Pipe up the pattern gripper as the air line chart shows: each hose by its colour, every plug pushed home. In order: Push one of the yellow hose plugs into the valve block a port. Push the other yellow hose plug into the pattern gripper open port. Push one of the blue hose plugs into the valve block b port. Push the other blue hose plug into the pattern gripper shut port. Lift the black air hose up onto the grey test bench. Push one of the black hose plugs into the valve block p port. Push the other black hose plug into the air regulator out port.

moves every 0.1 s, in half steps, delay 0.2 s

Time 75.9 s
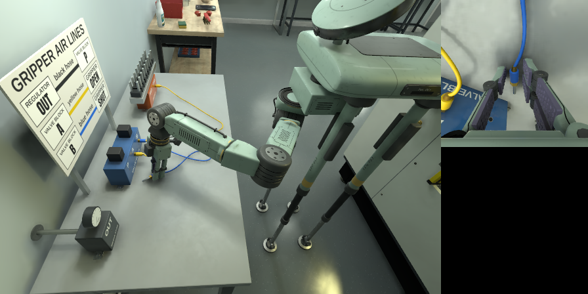C546 R454664375481597485562499421022e546612344

hold
hold
hold
hold
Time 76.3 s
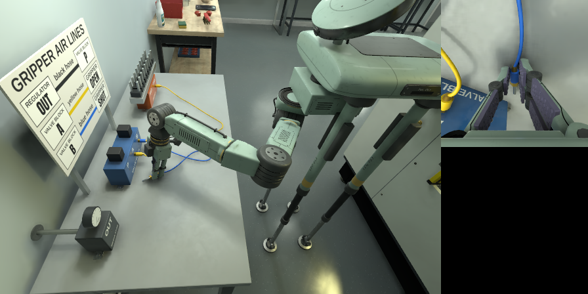C546 R454664375481597485562499421014e546612344

hold
R499482506
R500464512502500502500
R501448531501502504500
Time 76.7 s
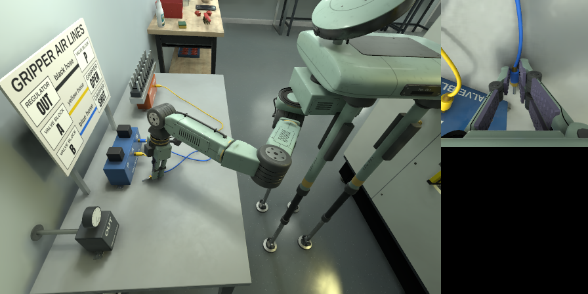C546 R454663375481597485562499421014e546612344

R500444551501506506500e494470511
R499446575502512512500e492470513
R501456589504516517500e493482509
R501462599503518521500e491490509
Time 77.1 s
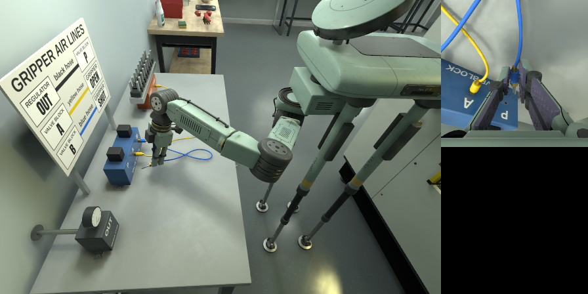C546 R454652384477596486559503419014e545607346

R501470601503516521500e484494510
R500478607505518521500e478496513
R498484605506518517500e473494516
R500488603506518513500e466496521
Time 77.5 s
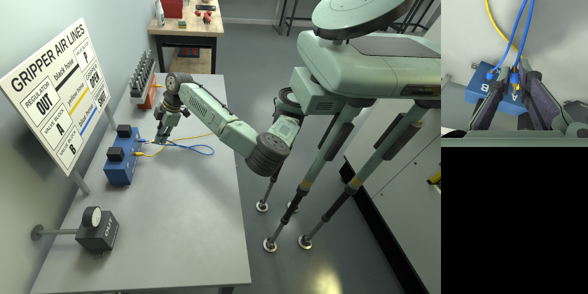C546 R454644406461592492547512413014e542604348

R500490605506516511500e457498528
R500494605505516507500e452496533
R500498609505518505500e447496541
R498502607504518501500e444496546
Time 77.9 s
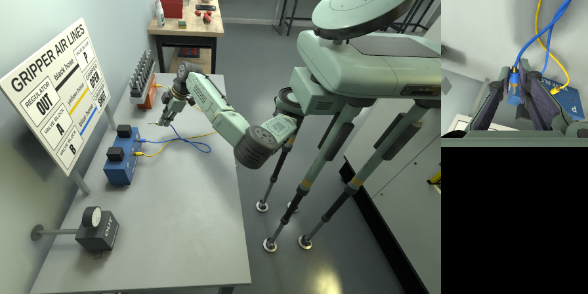C546 R454642429452588501534520408014e535603353

R498504605505516495500e441496554
R496506605503516490500e438500561
R496508607502518490500e439500568
R494514604500518488500e440502576
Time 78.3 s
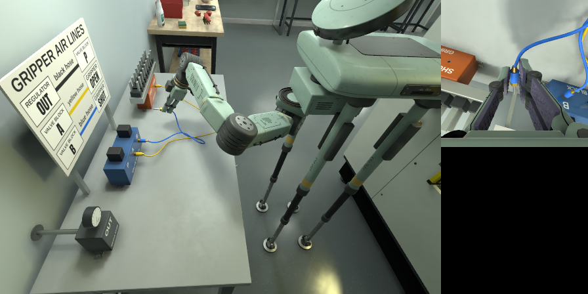C546 R453642452454588510523522405014e522601364

R492516606500518486500e441506584
R489520601500518484500e444514587
R485524599498518484500e448518591
R477528582498516488500e460520579
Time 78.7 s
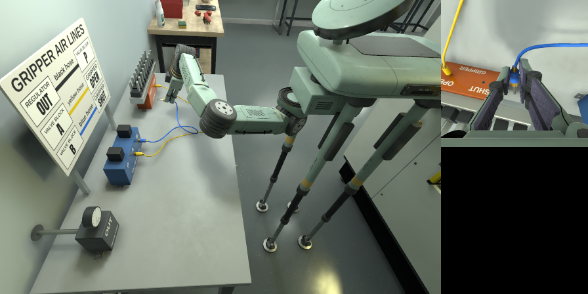C546 R452646475465593515512520403014e509601381

R474528565501514492500e470522564
R472522538
R475516516500502500500
R485508506
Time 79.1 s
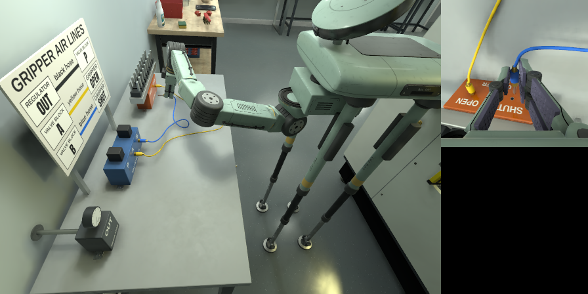C546 R447652492476596517502518402014e499606399

hold
hold
R500500498
hold
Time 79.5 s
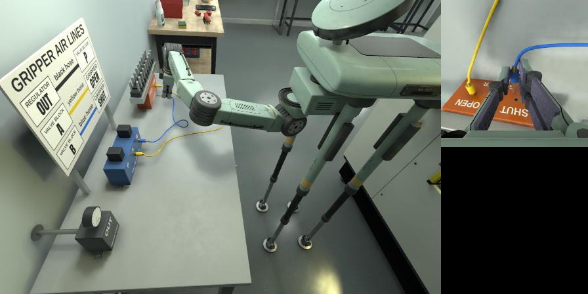C546 R444653493475595517502518402014e498608402

hold
R490500498502496500500
R480500497502492502500
R480502497500494502500
R484502500
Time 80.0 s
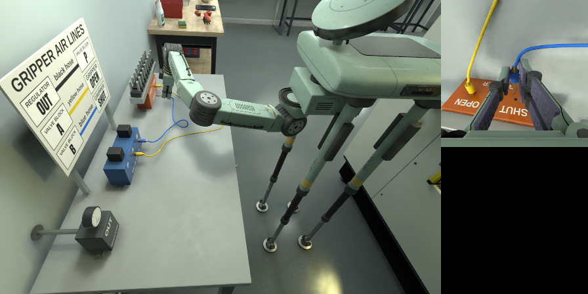C546 R443653493475595517503519402014e498608402

R482500499
R480500499
R478500499
R476500498
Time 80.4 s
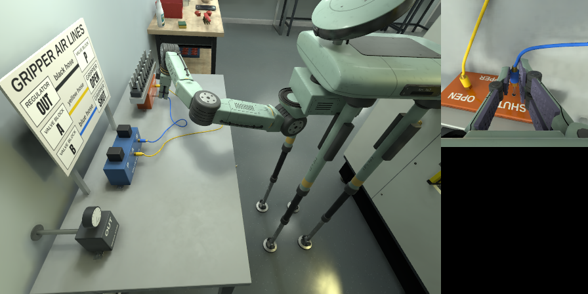C546 R439653493474595516506518402014e497608404

R474500498
R468500497e498498510
R470500497
R464500497
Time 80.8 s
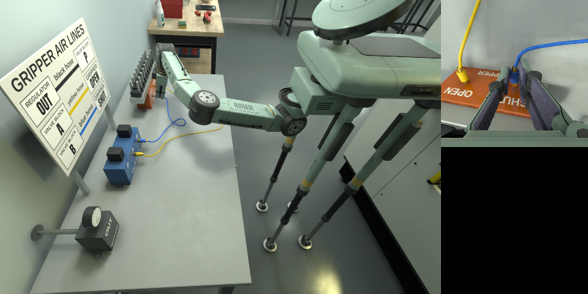C546 R435653492475595516505518402014e496610406

R474502498
R484502498
hold
hold
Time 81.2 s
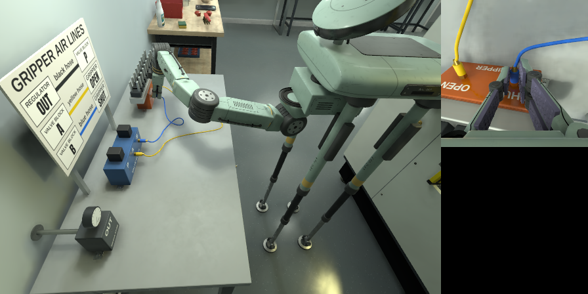C546 R432653492476596516505518402014e496609408

R490502498
R494502499
R498502500
R502500498
R502500498
hold
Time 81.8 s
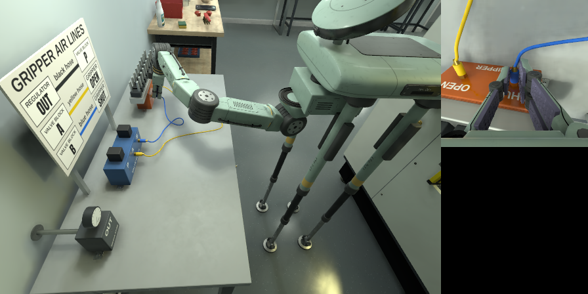C546 R432653492475595516506518402014e496609407

hold
R502500498500498500526
hold
hold
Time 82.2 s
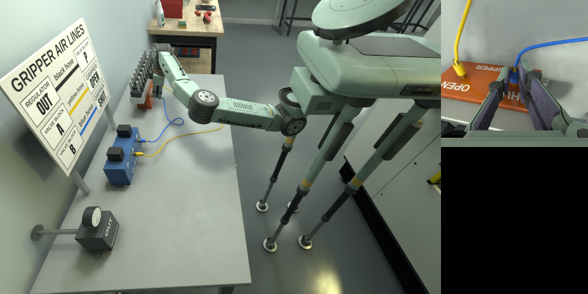C546 R432653492474595517505519402013e496609407

hold
hold
hold
R504492499500500500518
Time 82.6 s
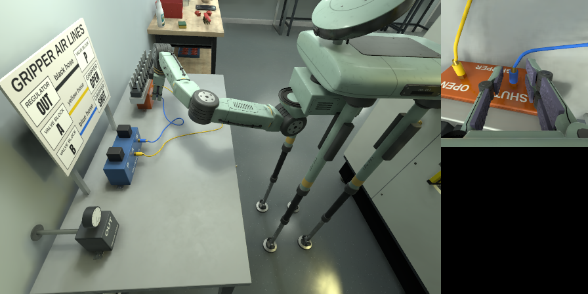C546 R432653492474595516506519402039e496609406

R513476492
R525462480
R536450461500500502500e521468455
R543448442499500508500e533462432
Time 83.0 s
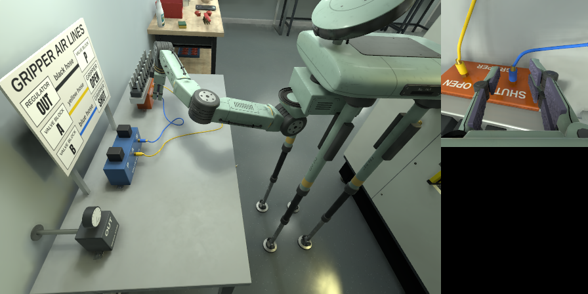C546 R434650491473595516506519402050e497608406

R548450424498500514500e543464414
R552456413497500518500e551476403
R550464409497498520500e547506406
R549468406495498517500
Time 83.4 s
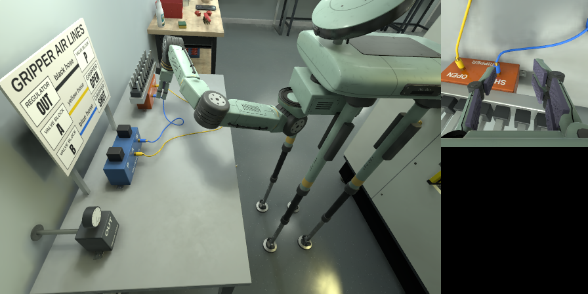C546 R444639477466593516505518402058e504601391

R547472404494498513500
R547474402492498511500
R550478400491498507500e570496428
R548480400488498500500e570494436
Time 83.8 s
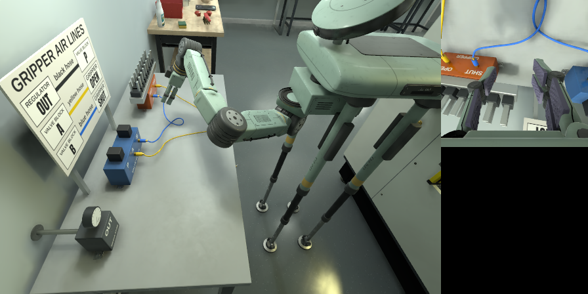C546 R455632457453588512504516401058e515602371

R546482400488498496500e567498445
R546484400489498492500e566502449
R548484400489498490500e569498456
R545486406489500490500e575492461
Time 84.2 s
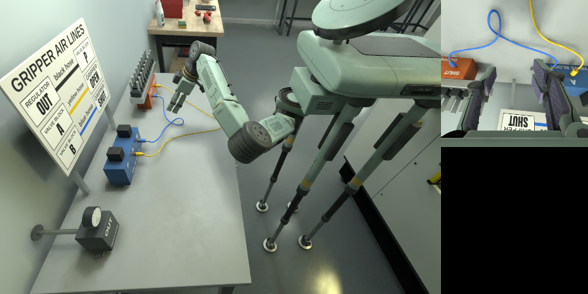C546 R465628435452588505505508400058e531601356

R537488419491500493500e566496468
R528490435495500495500e548504477
R521494453
R512498474498500498500
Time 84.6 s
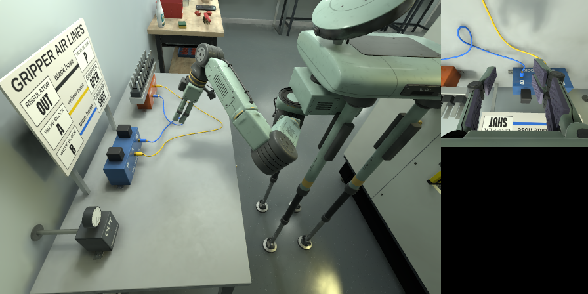C546 R475624414457590499506501400058e549602346

hold
hold
hold
B499500497
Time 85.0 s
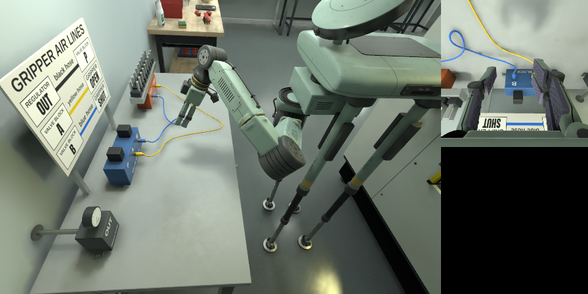C546 R477624411458591498505501400058e552603344

B494503489
B487506479
R502498498 B479510467
B473513457
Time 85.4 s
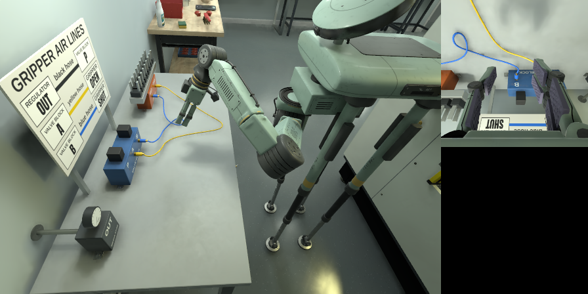C546 R477624414458591499503500400058e551603345

B468516448
B463519439
B459522432
B457523428
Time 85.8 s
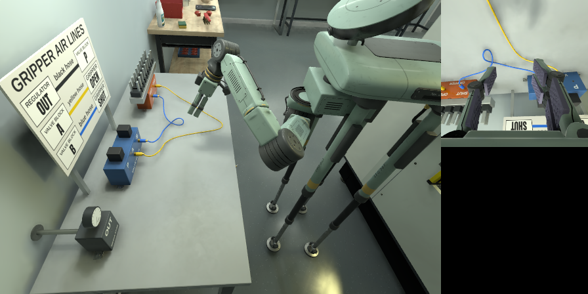C546 R490624431458591505490500401058e553603352

B455524426
B454525424
B456524427
R498500501500500500500 B457524427
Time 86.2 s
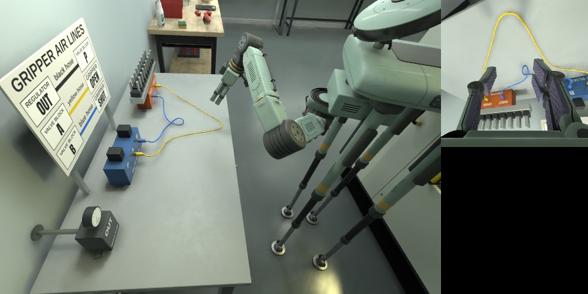C546 R513624453460591514468500405058e557603362

B460521433
B463519439
B467517446
B474514456
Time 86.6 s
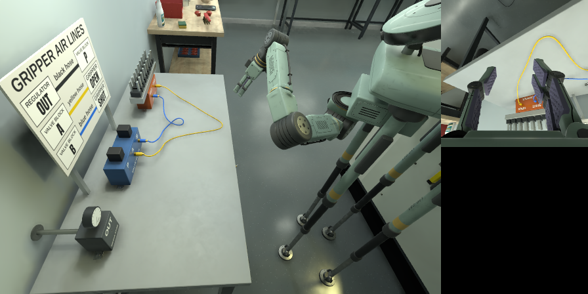C546 R540624470464591522449500414058e564602372

B479511464
B485507476
B492503487
hold
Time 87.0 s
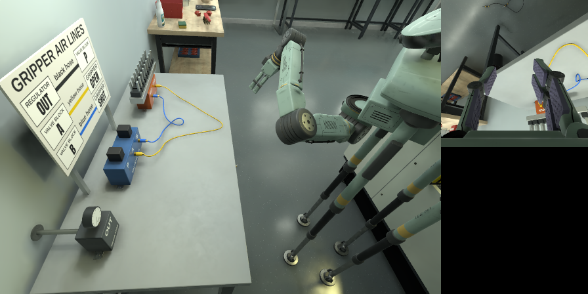C546 R557624476467591526438500421058e569602377

hold
hold
hold
hold
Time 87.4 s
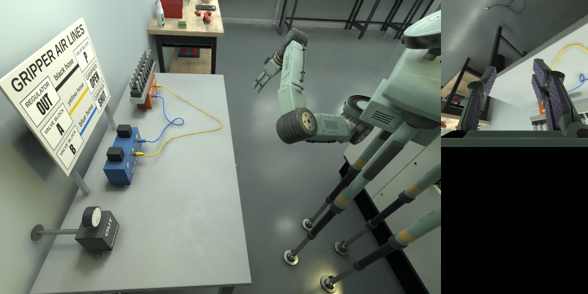C546 R559624477467591526437500422058e570603378

hold
E493509
E473530
E451555
E440567
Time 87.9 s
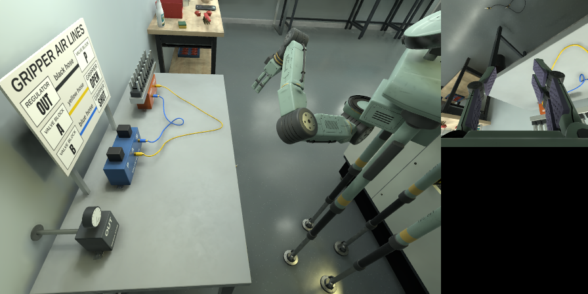C546 R559624477467591527437500422058e570603378

E449557
hold
hold
hold
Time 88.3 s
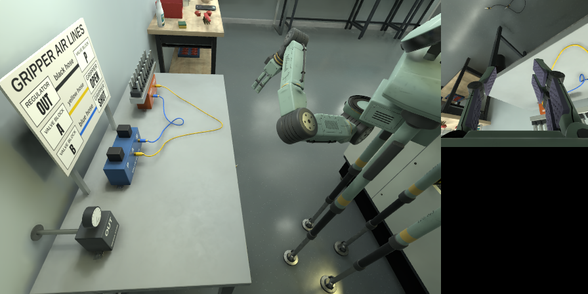C546 R559624477467591527437500422058e570603378

hold
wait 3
R500502500
R500506500
R500512500e500512500
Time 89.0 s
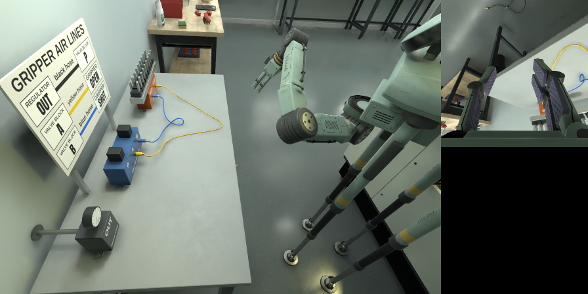C546 R559624477467591527437500422058e570603378

R500520500e500522500
R500526500e502528501
R500530500e500530500
R500536500e500536500
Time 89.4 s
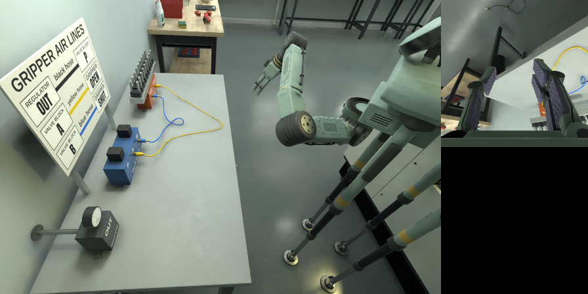C546 R559628477467591527437500422058e570605378

R500544500e500542500
R500550500e500548500
R500554500e498550499
R500546500e498544499
